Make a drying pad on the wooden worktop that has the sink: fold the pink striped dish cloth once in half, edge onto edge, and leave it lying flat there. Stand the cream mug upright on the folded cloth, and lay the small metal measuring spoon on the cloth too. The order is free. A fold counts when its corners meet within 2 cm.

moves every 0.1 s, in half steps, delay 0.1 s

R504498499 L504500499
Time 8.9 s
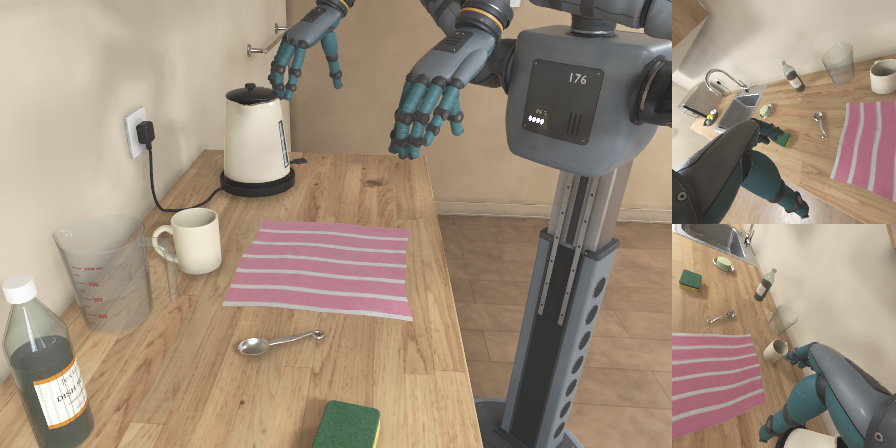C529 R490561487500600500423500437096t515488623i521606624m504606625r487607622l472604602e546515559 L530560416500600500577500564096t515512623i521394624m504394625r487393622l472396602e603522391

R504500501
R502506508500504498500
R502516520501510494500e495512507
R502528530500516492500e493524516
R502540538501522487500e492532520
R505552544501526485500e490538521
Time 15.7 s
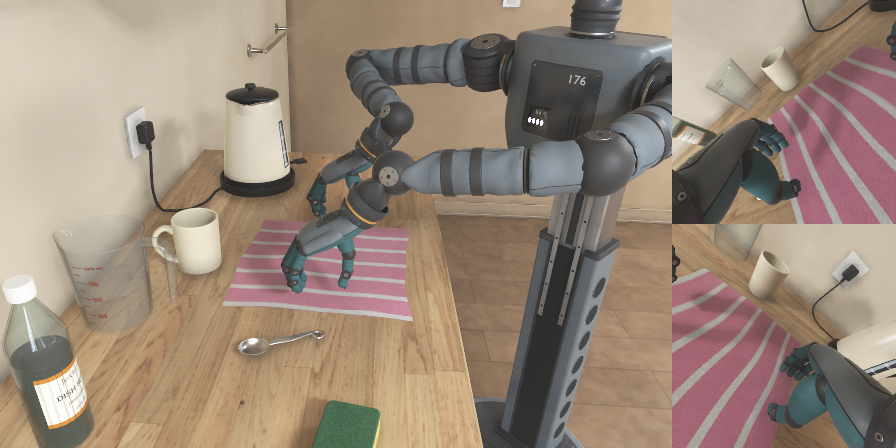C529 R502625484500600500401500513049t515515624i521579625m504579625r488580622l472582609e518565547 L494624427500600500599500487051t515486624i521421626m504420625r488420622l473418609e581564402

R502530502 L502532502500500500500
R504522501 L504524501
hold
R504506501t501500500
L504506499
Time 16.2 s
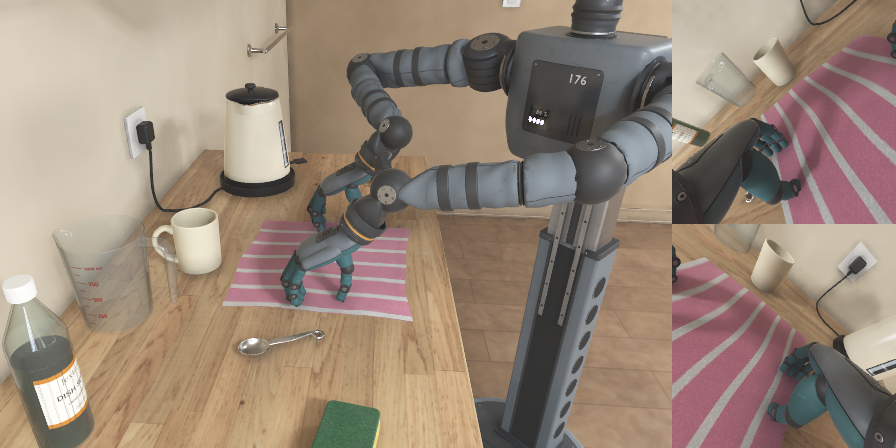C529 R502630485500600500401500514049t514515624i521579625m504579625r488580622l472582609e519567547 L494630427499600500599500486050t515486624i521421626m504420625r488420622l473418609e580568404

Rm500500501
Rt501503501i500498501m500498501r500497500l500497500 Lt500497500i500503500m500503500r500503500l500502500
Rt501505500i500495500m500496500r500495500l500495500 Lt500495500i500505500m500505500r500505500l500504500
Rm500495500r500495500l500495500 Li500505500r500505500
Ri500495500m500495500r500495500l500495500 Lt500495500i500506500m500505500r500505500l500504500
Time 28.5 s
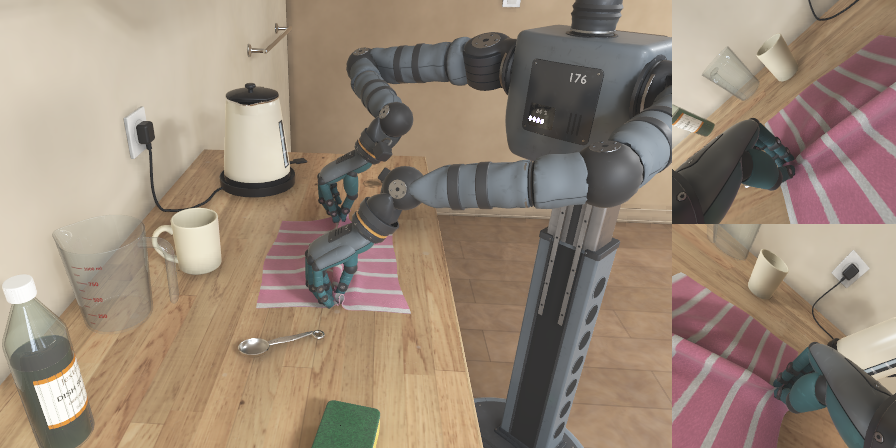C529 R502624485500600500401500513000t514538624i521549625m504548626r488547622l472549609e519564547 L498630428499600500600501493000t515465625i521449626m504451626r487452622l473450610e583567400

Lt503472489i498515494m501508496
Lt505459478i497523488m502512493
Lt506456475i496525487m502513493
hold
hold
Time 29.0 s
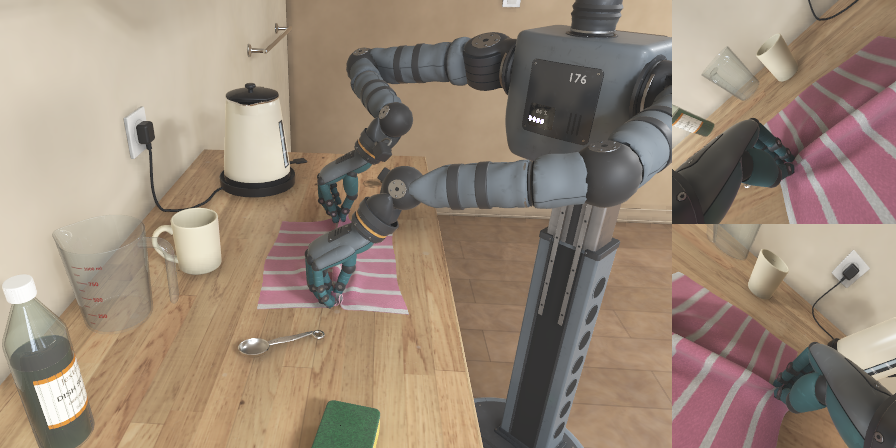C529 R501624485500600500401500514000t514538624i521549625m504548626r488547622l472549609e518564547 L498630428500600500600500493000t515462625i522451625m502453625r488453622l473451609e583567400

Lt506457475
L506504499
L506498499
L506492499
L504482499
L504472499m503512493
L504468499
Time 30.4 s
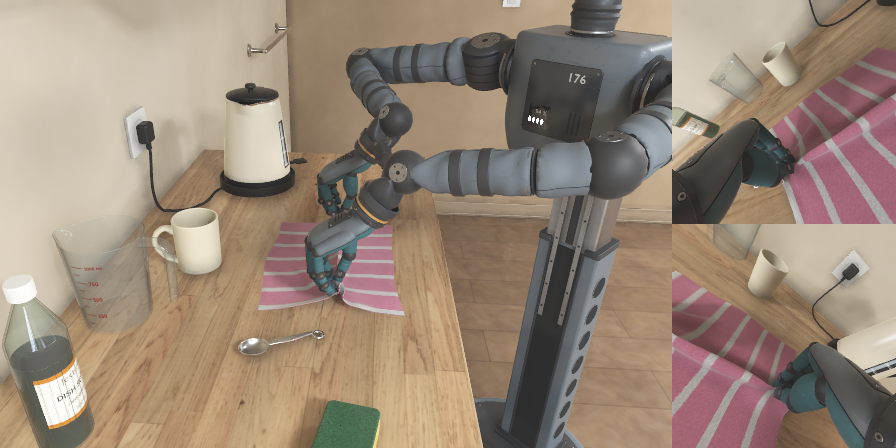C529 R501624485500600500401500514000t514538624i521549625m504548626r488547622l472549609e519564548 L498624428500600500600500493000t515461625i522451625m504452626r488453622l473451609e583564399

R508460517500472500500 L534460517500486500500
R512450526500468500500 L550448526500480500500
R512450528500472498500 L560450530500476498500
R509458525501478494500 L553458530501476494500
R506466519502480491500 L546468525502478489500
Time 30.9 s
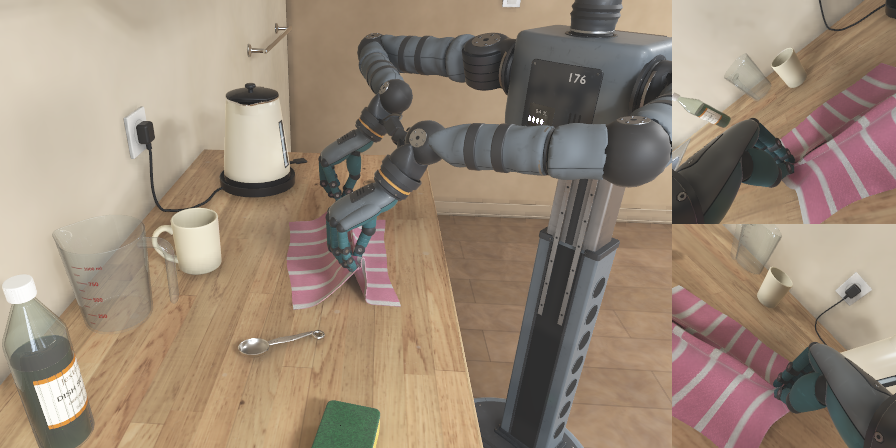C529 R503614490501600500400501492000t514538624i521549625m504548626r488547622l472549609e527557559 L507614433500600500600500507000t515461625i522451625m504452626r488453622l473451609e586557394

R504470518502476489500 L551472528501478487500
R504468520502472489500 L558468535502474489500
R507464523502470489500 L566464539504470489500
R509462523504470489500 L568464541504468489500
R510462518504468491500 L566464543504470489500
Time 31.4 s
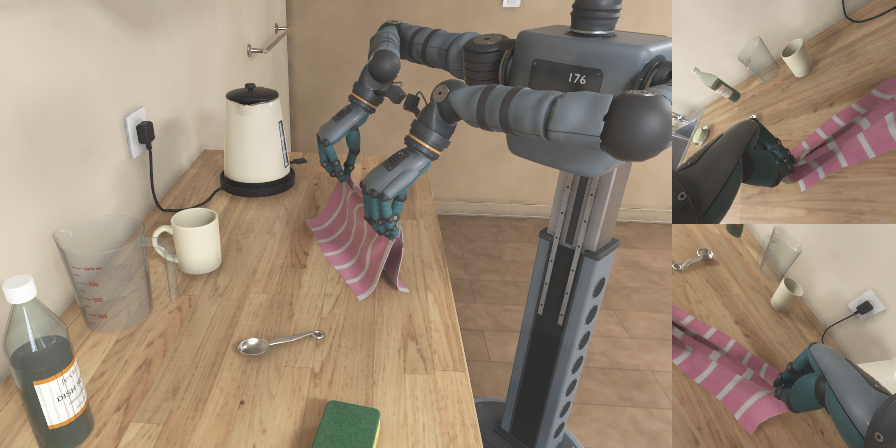C529 R504605496510599503405510469000t514538624i521549625m503548626r488547622l472549609e537552569 L522606441509600503595490531000t515461625i522451625m504452626r488453622l473451609e586549396

R510464516504468491500 L564464544504470489500
R504468509505466493500 L562468542504466491500
R496476501505466493500 L553476536505468493500
R478496484502478498500 L514496507502480498500
R460518466497492505500 L470518476498492502500
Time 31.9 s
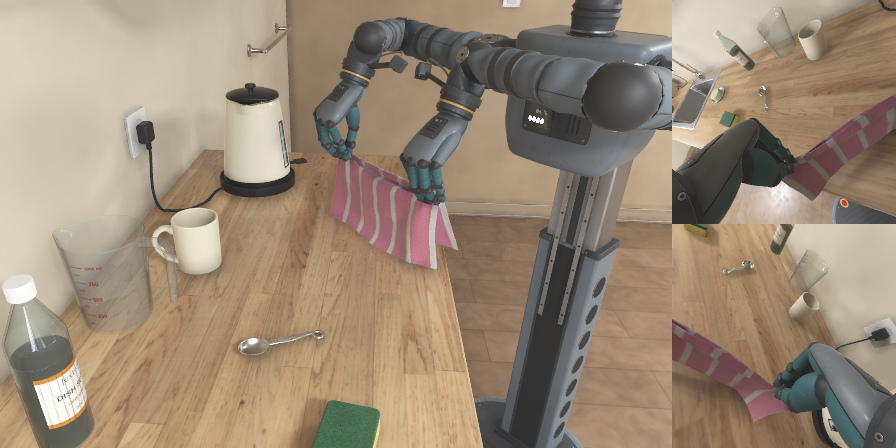C529 R505596500516598511420519443000t514539624i521549625m503549626r488547622l472549609e541551571 L539597453515598510580482557000t515461625i522451625m504452626r488453622l473451609e582543401

R448534456495500507500 L448534458495498505500
R443542455494502509500 L443542453495500507500
R448548456494500509500 L446548456495500507500
R452552459494500509500 L451552459493500508500
R453556463494500509500 L453556461494502509500
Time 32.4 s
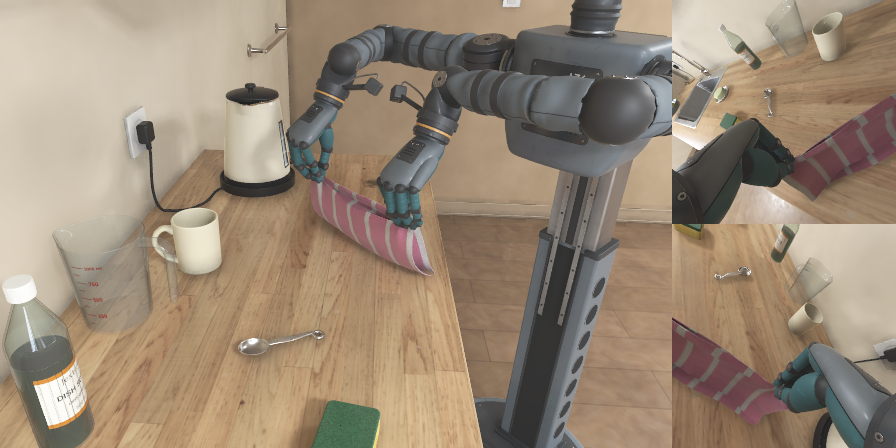C529 R492604490511599508421513440000t514539624i521549625m503549626r488547622l472549609e530555563 L527605444511599508579486560000t515461625i522451625m504452626r488453622l473451609e582548400

R456560464494500509500 L455560462494502509500
R458562464494500509500 L456560464494500509500
R458558464493500508500e471524459 L458558466494500509500
R460548467495502507500e473518459 L460550467495500507500
R463536471497502507500 L465538471497500505500
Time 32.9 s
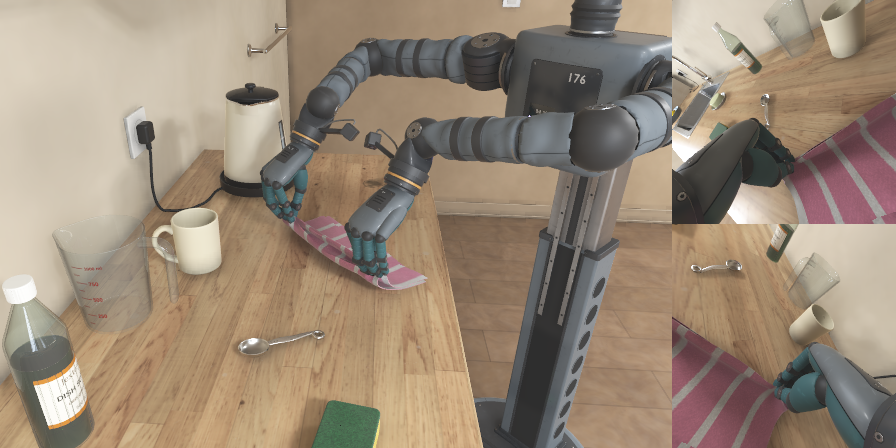C529 R478621479504600503421505439000t514539624i521548625m503549626r488547622l472549609e522561553 L513621433504600502580495560000t515461625i522451625m504452626r488453622l473451609e580557402

R470524476497500505500 L470524476499500504500e496534511
R479516480 L477514480499500504500e498534509
R489506488498500502500 L489506488e499522506
hold
hold
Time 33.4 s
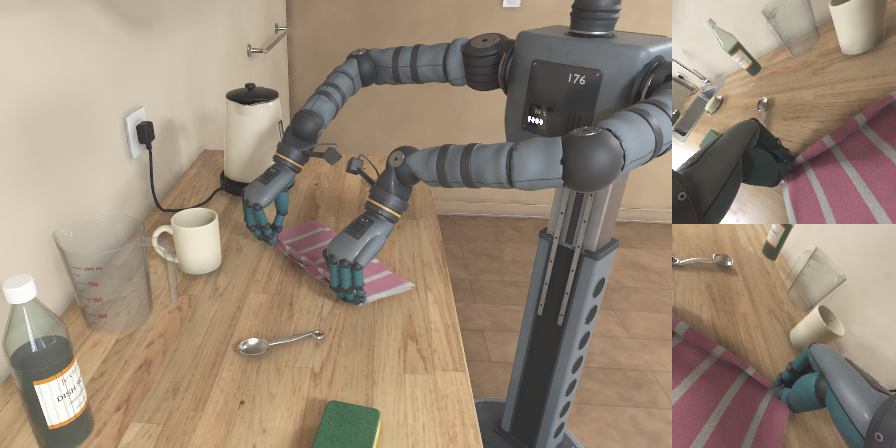C529 R469629472501600500421501439000t514539624i521548625m503549626r488547622l472549609e518564546 L504629426501600500580499560000t515461625i522451625m504452626r488453622l473451609e579564404

hold
hold
hold
L502502500
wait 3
R500498498t506536481i497482491m501491494r499503500l499503500 L499498496t505462480i497520490m501509494r500497500l499497500
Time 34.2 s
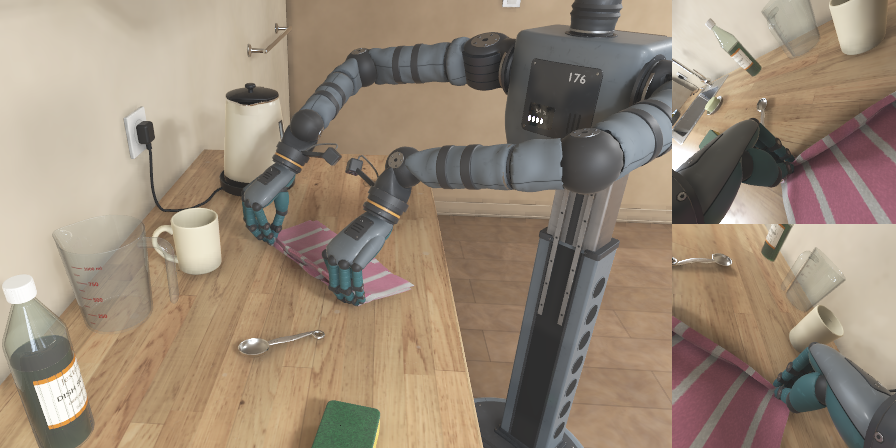C529 R469629472500600500421500439000t514539624i521548625m503549626r488547622l472549609e518564546 L504629426500600500580500560000t515461625i522451625m504452626r488453622l473451609e579564405

R494498493t503513494i499500499m500507499r499511501l497512502 L496498493t502485493i499500499m500493499r499489501l498491501e499510504
R492498490t501485500i500522501m500520500r498527501l498524501 L492498490t500514500i500477502m500475501r499470502l497475501e499516506
R489496488t501474501i500527501m502528501r499525501l500525500 L489498488t500526500i500473500m500471500r500471500l500475501e498516509
R485492485t501469501i499525499m501522500r501516499 L485492487t501532500i499475498m501477499l501481499e498518511
R485486485t500484500i499515499m501513499r502510498l501510499 L483486487t500518500i499487498m501489499r501492498l501490499e495514513
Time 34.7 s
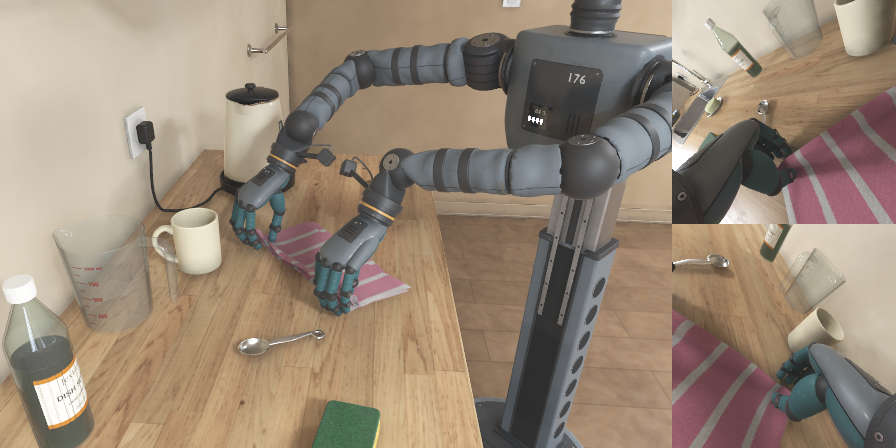C529 R466629470500600500421500439022t515529624i522565626m503566626r486570623l470570611e516565544 L501629424501600500580500560023t515470624i522433627m503431626r487428624l470430611e579567405

R491468488500498502500i500506499l502506499 L490480490t500505500l501494499e494502509
R496450493500496502500t500501500 L497474495l501496499
R498430492500494502500 L501464494
R501416485501492504500 L506458491
R507420468501490506500i500499500 L513454485
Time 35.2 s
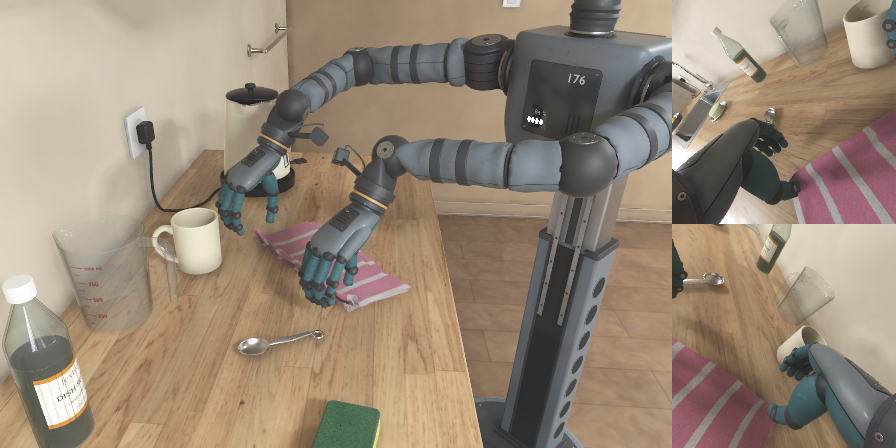C529 R463618467499600500422500437051t515514624i521580625m504579625r488580621l473581609e515563541 L498623422501600500580500560051t515486624i521420625m504420625r487420622l472419609e579566406

R512436452501486506500 L521452481
R516458448502478510500 L530452475
R518478449503470514500 L539454473500498500500
R522490440501468514500e488498464 L545458472
R526496429501468514500e486496454 L547464472
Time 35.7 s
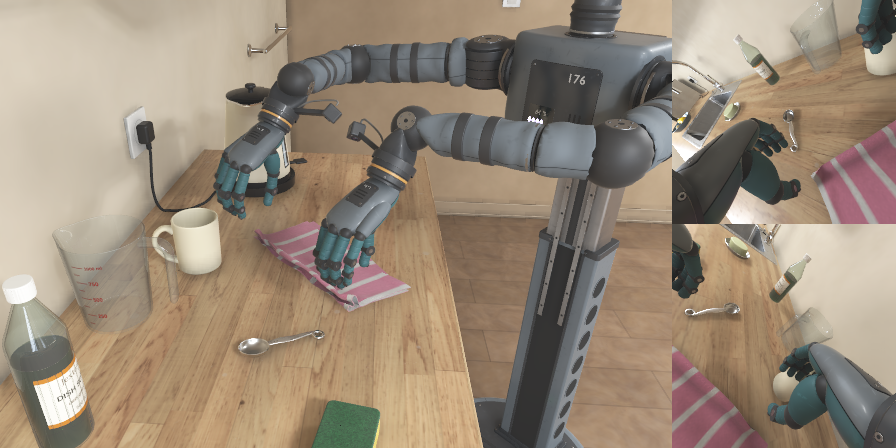C529 R465604454490599501437495422050t515514624i521579625m504579625r488580621l473582609e512560535 L505609415500600500579500561051t515486625i521420625m504420625r487420622l472418609e583559398

R529500422501468514500e486502446 L549466469
R528500420501466514500 L549466469500498500500
R529500422503466516500 L549466469
R531500422503468516500 L549468471
R531498422501468514500 L551466471
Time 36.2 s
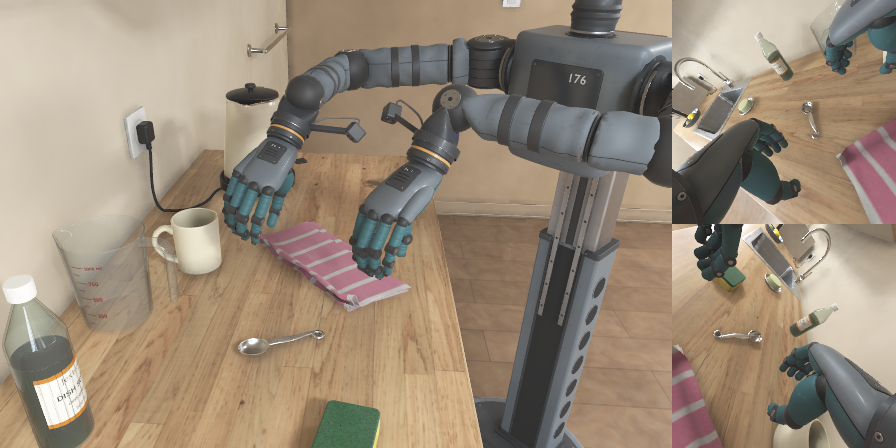C529 R471604432477597498466490407050t515514624i521579625m504579625r488580621l473582609e509560522 L517600407500600500579501562051t515486625i521420625m504420625r487420622l472418609e594554388

R529498422501468514500 L549466471
R527500425501468514500 L547468472500498500500
R526500429501468514500 L545470472
R522504440501468516500 L542470475
R521510453501468514500 L538472478
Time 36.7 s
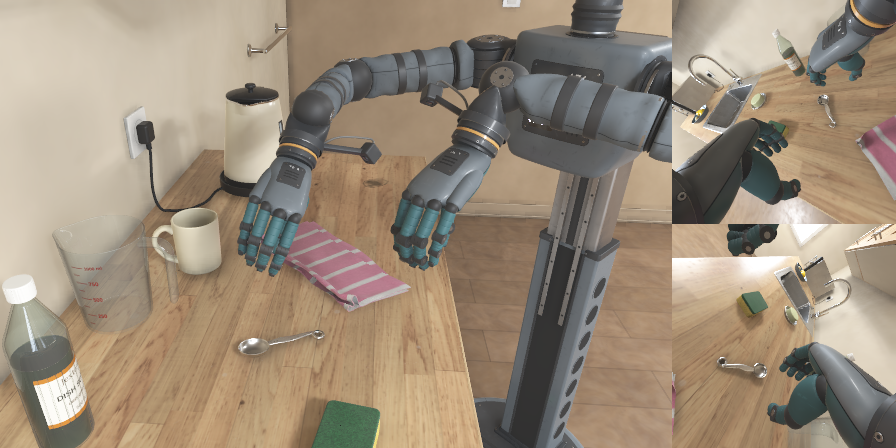C529 R477604411466593491497489401050t515514624i521579625m504579625r488580621l473582609e509562506 L529591399499600500578501563051t515486625i521420625m504420625r487420622l472418609e606550380

R520522457500474510500 L535476480
R516534458502484508500 L531478481500498498500
R512548469501490506500 L527482484
R508556482e513522473 L524484487
R505552495498496502500 L520484490
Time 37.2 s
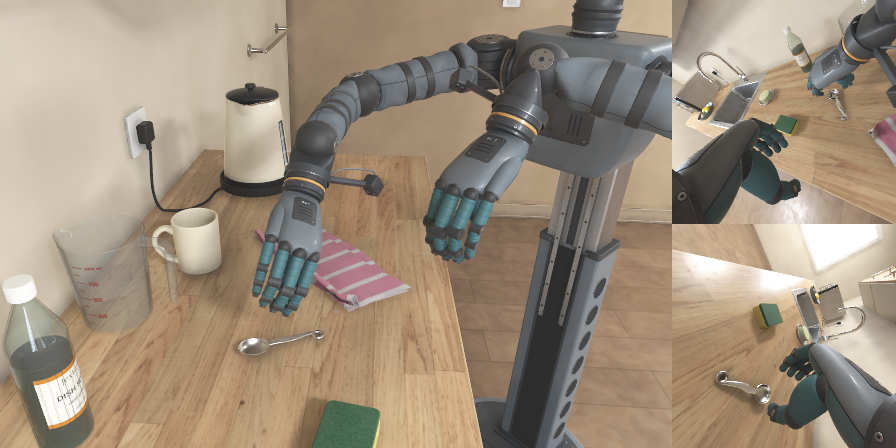C529 R481613400460591486516492402050t515514624i521579625m504579625r488580621l473582609e512566495 L538586393500600500577500563051t515486625i521420625m504420625r487420622l472418609e615548377

R504538501 L517488492
R503522505 L512494498
hold
hold
L500500502
hold
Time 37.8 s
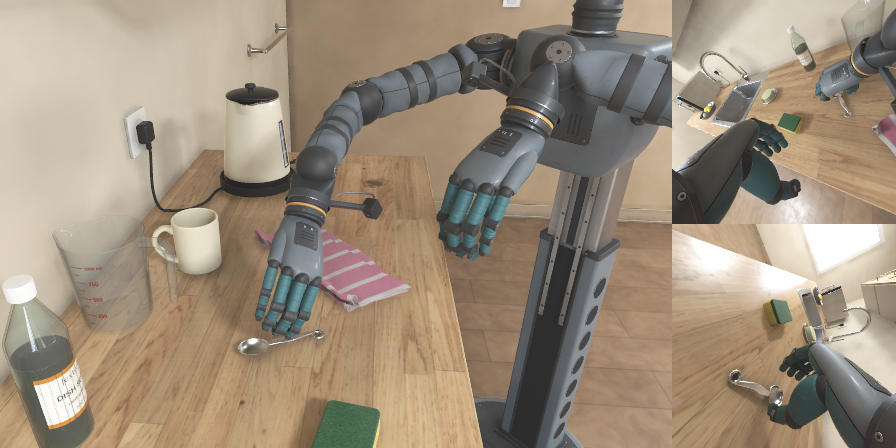C529 R481620399460590485517491402050t515514624i521579625m504579625r488580621l473582609e513570493 L540583391500600500577500563051t515486625i521420625m504420625r487420622l472418609e619547376

hold
hold
R503498505 L501498504
hold
hold
hold
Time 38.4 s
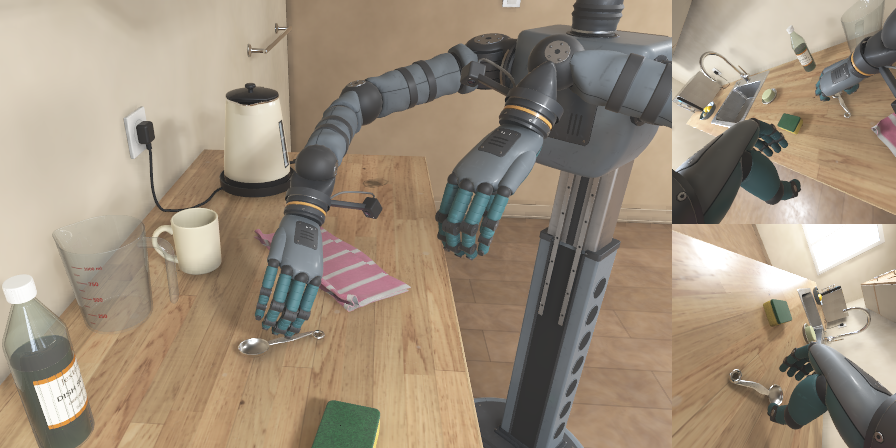C529 R481620400460590485517491402050t515514624i521579625m504579625r488580621l473582609e513570494 L540583391500600500578500563051t515486625i521420625m504420625r487420622l472418609e619547376

R503514503t500505500i500495500m500496500r500495500l500495500
R503530503
R503536503t500505500i500495500m500496500r500495500
R503532505t500504500i500496500m500496500r500496500l500496500
R503526505t500501500i499500500m500499500
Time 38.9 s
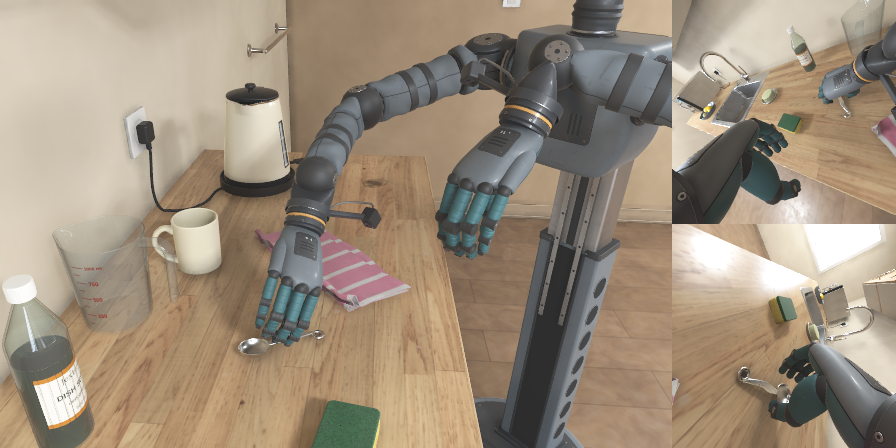C529 R481625400460590485517491402041t515518624i521574625m504575625r488575621l473577609e514572493 L540583391500600500577500563051t515486625i521420625m504420625r487420622l472418609e619547376

R503518503t500504500i500498500
R503510503t500501500m500499500
R503502503502500500500t501502500m500499500
Rt501507499i500497500m500498500
Rt502510498i500495499m500497499
